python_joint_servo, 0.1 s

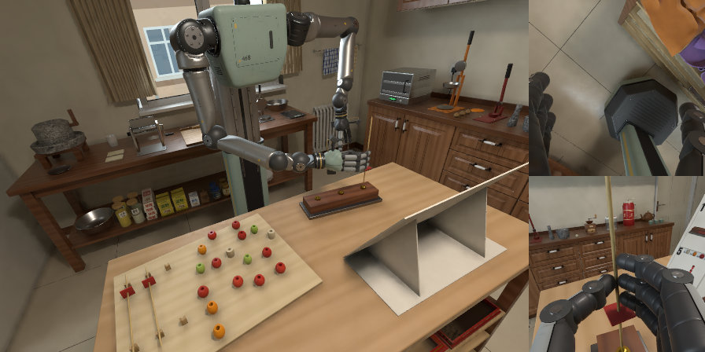R joints 4 2 -30 81 -26 8 90, 535 158 1020, 56 83 0, 83 -56 1, 1, tips 0 -10 145, 23 9 147, 0 8 147, -23 8 147. L joints 59 93 -129 122 -12 -30 -146, 207 441 885, 17 2 -99, 49 -87 7, 126, tips 0 76 145, 23 -74 147, 0 -74 147, -23 -74 147. Torso joints 929. Base. Camera 1011 -546 1431, -75 44 -50, 55 83 -9
right.servo_j([0.065, 0.040, -0.523, 1.407, -0.460, 0.142, 1.565])
right.gripper.move(0.001)
right.move_thumb(0.000, -0.010, 0.145)
right.move_index(0.023, 0.009, 0.147)
right.move_middle(0.000, 0.008, 0.147)
right.move_ring(-0.023, 0.008, 0.147)
left.servo_j([1.037, 1.629, -2.252, 2.130, -0.217, -0.529, -2.550])
left.gripper.move(0.126)
left.move_thumb(0.000, 0.076, 0.145)
left.move_index(0.023, -0.074, 0.147)
left.move_middle(0.000, -0.074, 0.147)
left.move_ring(-0.023, -0.074, 0.147)
torso.move(0.929)
base.move(0.000, 0.000, 0.000)

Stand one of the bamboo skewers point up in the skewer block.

right.servo_j([0.075, 0.036, -0.528, 1.357, -0.459, 0.181, 1.546])
right.gripper.move(0.000)
right.move_thumb(0.000, -0.006, 0.144)
right.move_index(0.023, 0.006, 0.146)
right.move_middle(0.000, 0.006, 0.146)
right.move_ring(-0.023, 0.006, 0.146)
